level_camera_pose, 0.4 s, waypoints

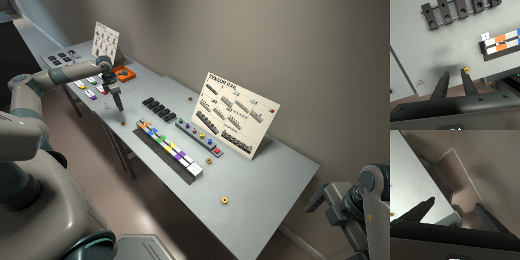R 327 569 167, 0 100 0, 7 0 -100, 128. L -444 717 898, 1 100 0, 56 -1 -83, 36. Base. Camera 814, -1 71 70, 100 1 0
R582642292500600500507500400128 L389679475501600500556499417036 B500500500

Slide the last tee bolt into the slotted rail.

L359682500500600500590500456036
